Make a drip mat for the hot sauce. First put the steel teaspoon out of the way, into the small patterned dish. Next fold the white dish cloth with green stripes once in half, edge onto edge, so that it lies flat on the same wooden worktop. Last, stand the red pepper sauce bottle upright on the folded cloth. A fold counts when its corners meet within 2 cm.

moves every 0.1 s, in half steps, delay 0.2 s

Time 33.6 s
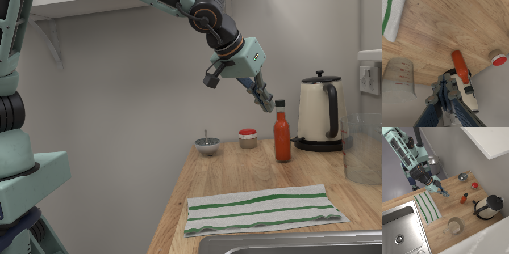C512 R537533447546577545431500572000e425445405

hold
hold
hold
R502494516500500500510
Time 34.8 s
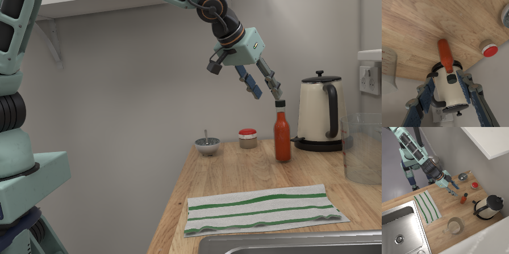C512 R541526467546577545430500572052e428444416

R499498506
hold
hold
R511518510
R523538521
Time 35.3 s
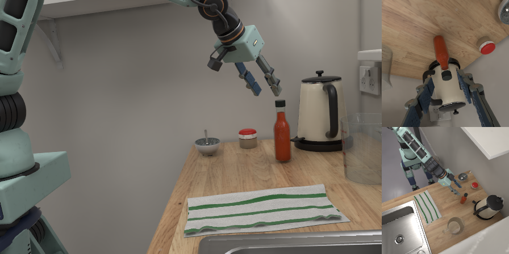C512 R541526469546577545431500572052e429444417

R534556533
R537564537
R532556534
R524542525
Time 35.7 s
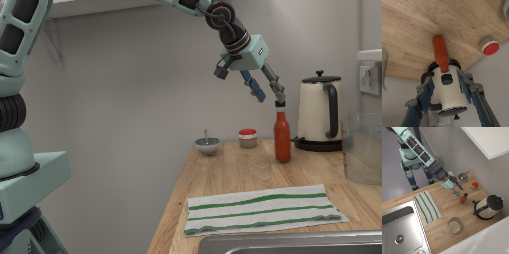C512 R547535474546577545430500572052e438451419

R519530518
R516526515
R510516508
hold
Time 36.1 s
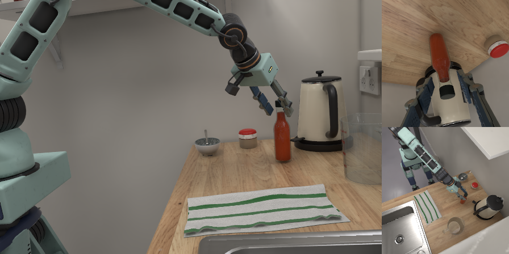C512 R552543479546577545430500572052e444456422

hold
R500498500500500500460
R500500500500500500460
R500500500500500500460
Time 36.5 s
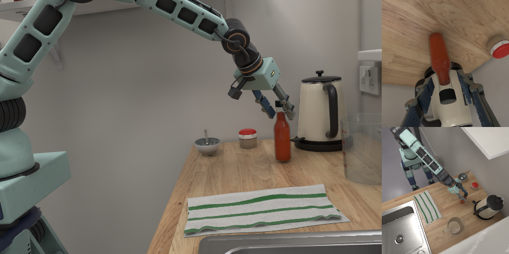C512 R553545480546577545430500572052e445457422

R500500500500500500460
R500500500
hold
hold
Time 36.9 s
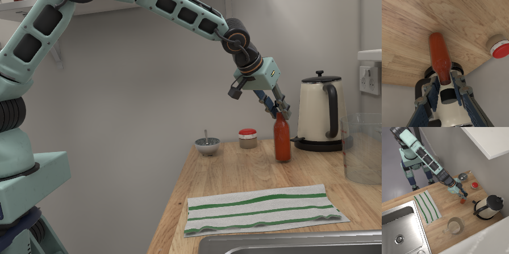C512 R553545480546577545430500572027e445457422

hold
R500478498
R496458493
R487442472
